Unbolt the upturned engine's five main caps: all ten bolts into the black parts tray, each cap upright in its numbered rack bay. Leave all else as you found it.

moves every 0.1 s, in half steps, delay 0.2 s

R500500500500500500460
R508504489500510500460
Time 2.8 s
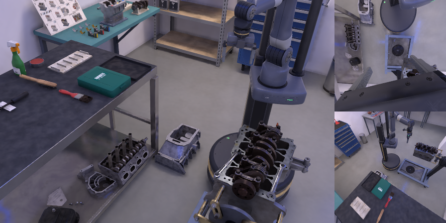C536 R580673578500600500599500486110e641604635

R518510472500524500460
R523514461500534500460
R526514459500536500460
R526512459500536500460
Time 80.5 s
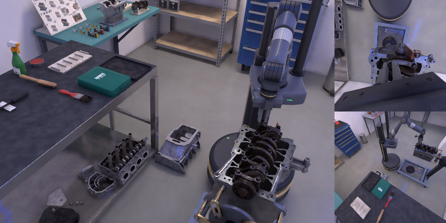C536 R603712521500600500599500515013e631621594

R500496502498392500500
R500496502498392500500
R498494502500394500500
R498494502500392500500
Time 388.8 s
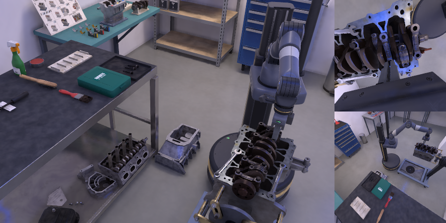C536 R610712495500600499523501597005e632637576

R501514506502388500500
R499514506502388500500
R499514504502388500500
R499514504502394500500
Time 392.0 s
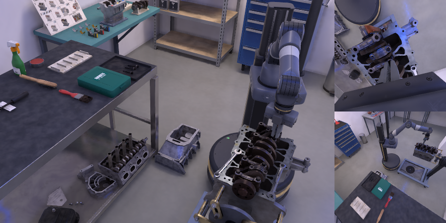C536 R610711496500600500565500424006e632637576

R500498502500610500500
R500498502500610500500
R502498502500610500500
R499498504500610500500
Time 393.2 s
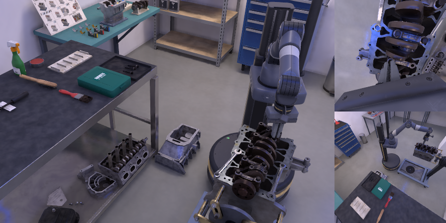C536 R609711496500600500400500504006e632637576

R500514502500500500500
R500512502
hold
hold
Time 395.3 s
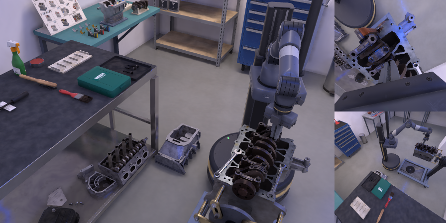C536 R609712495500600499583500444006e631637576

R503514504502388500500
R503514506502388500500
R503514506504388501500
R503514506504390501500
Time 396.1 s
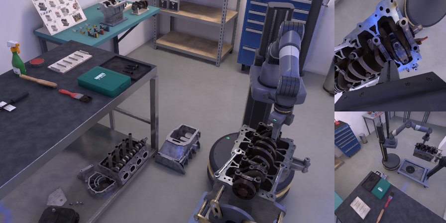C536 R609712495499600498550502587005e632637576

R501514506502390500500
R501514504502390500500
R501514504502386500500
R501514504502388500500
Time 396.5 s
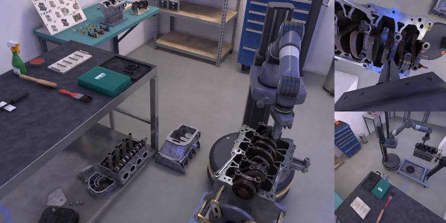C536 R610712495499600499471501596005e632637576

R501514504502396500500
R499514504502434498500
hold
hold
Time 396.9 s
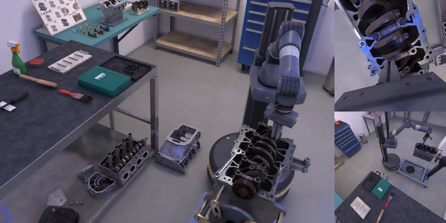C536 R609712495500600499411500546005e632637576

hold
R501502504
R499492504500502500500
R499490504500514500500
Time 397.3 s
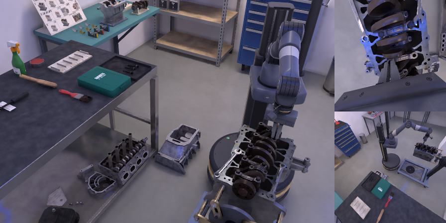C536 R610712495500600500411500545006e632637576

R500492502500534500500
R502496502500566500500
R502498502500594500500
R500498502500606500500
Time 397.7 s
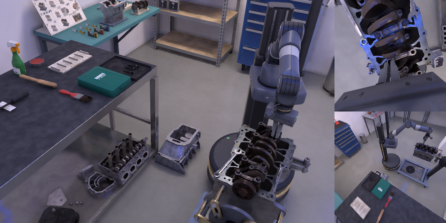C536 R610711496500600500433500574006e632637576

R498498502500610500500
R498498502500608500500
R500498502500610500500
R500500502498608500500
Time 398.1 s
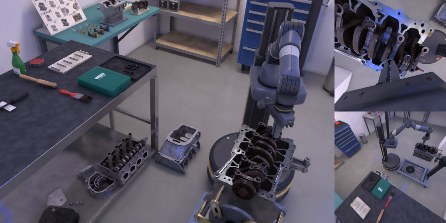C536 R609711496500600500498500600006e632637576

R500500502498608500500
R500498502500610500500
R500498502500612500500
R502500502500610500500
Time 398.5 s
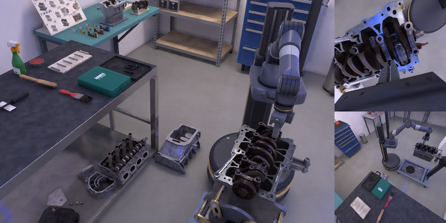C536 R609711496500600500578500563006e632637576

R501498504500610498500
R499498504500610498500
R498498502500608500500
R500500502500608500500
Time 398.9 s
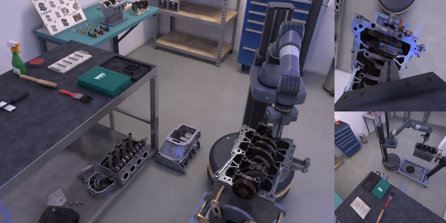C536 R610711496500600500600500495006e632637576

R502500502498610500500
R500498502498610500500
R500496502500610500500
R500498502500610500500
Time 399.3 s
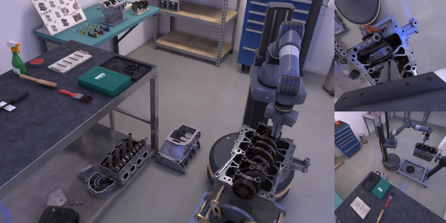C536 R610711496500600500556500417006e632637576

R500500502500608500500
R500498502500610500500
R500500502500610500500
R500500502498610500500
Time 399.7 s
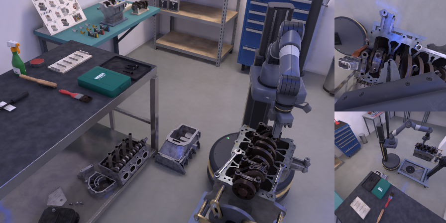C536 R610711496500600500478500402006e632637576

R500500502498608500500
R500498502500608500500
R500498502500610500500
R500498500500610500500
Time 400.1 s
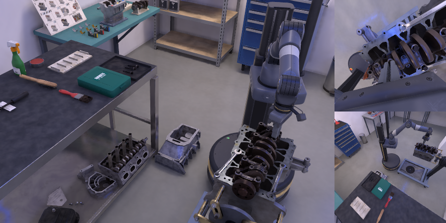C536 R609711496500600500414500449006e632637576

R500498502498602500500
R500504502500564500500
R500508502
R500514502500504500500
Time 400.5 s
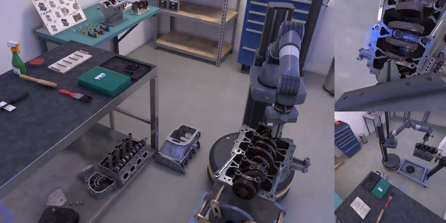C536 R609712496500600500400500506006e632637576

R500516502
hold
R499516504
hold
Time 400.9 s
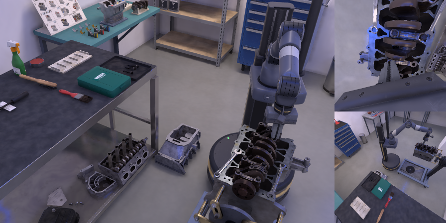C536 R609712495500600499400500507006e632637576

hold
R500516502502484500500
R500516502502462500500
R500516502502432500500
R500516502500406500500
R500516502500392500500
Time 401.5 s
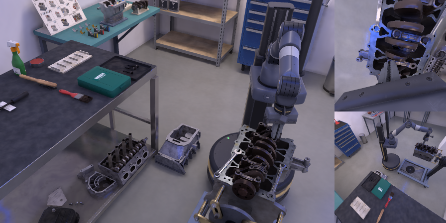C536 R609712495500600499401499488006e632638576

R502516502502386500500
R502516502502386500500
R502516502502388500500
R502516502502388500500
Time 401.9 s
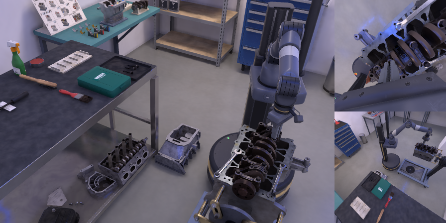C536 R609712495500600499447499415006e632637576

R502516502502388500500
R502516502500388498500
R502514502502388498500
R502514502502390500500
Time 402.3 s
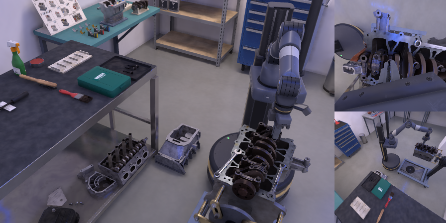C536 R609712495499600499516499401006e632637576

R502514502502388500500
R502514502502388500500
R501514504502388500500
R501514504502386500500
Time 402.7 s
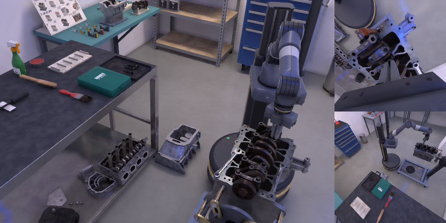C536 R609712495499600499583500444006e632637576

R501514504502388498500
R501514504502388500500
R501514504502390500500
R501514504502388500500
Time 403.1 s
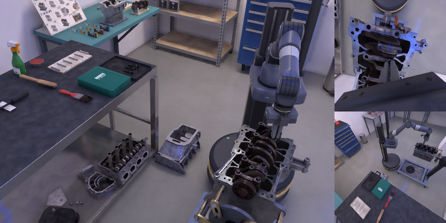C536 R609712495500600499597500523005e632637576

R501514504502388500500
R501514504502388500500
R501514504502390500500
R501514504502388500500
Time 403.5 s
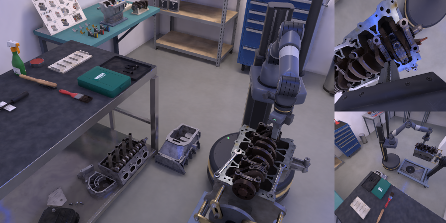C536 R609712495500600499549501587005e632637576

R501514504502386500500
R501514504502388500500
R501514504500390500500
R501514504500390500500
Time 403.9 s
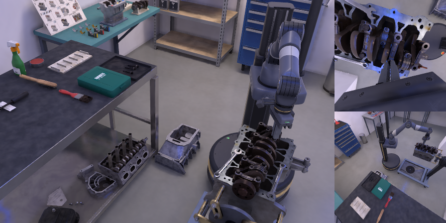C536 R609712495500600499470500595005e632637576

R501514504502396500500
R501514504502432500500
hold
hold
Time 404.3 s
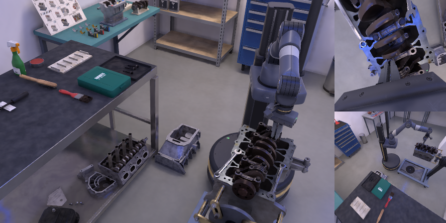C536 R609712495499600499413500549005e632637576

hold
R501502504
R501492504502502498500
R501488504500514498500
R500492502500532500500
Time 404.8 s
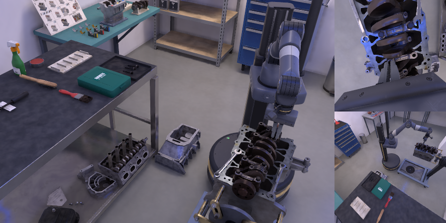C536 R610712495500600500411500545006e632637576

R500496502500566500500
R500498502500594500500
R499498504500608500500
R499500504500608500500
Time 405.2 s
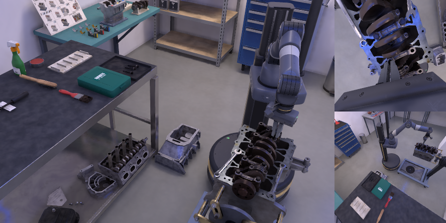C536 R610710495500600500433500574006e632637576

R500500502500608500500
R500498502500610500500
R500498502500610500500
R500498502500610500500
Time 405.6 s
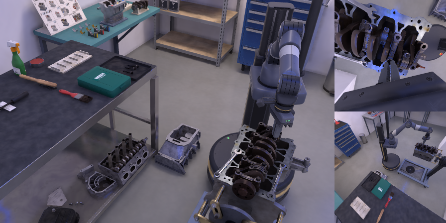C536 R610710496500600500518500598006e632637576

R500498502500610500500
R500500502500608500500
R500500502500610500500
R500500502500610500500
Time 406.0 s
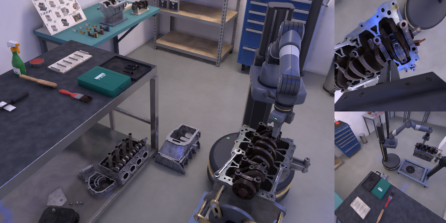C536 R610710496500600500578500562006e632637576

R500498502498610500500
R500498502498610500500
R500498502500610500500
R500498502500610500500
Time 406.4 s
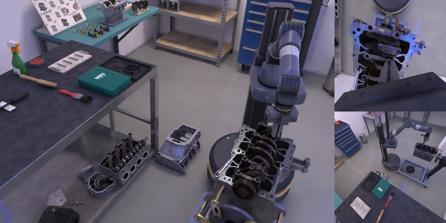C536 R610710496500600499597500475006e632637576

R502498502500608500500
R502498502500610500500
R500498502498610500500
R500498502498608500500
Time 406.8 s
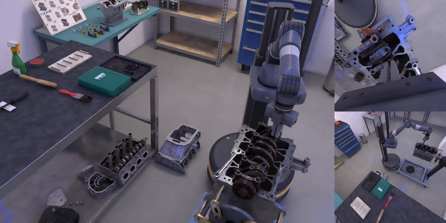C536 R610710496500600500556500417006e632637576

R500498502500610500500
R500500502500608498500
R500500502498608500500
R499498504498610500500
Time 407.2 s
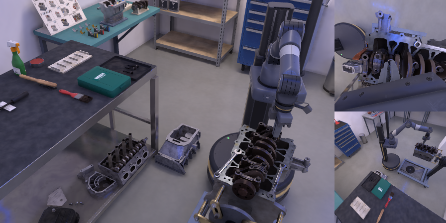C536 R610710495500600500479500402006e632637576

R500498502500608500500
R500498502500610500500
R500500500500610500500
R500498502500602500500
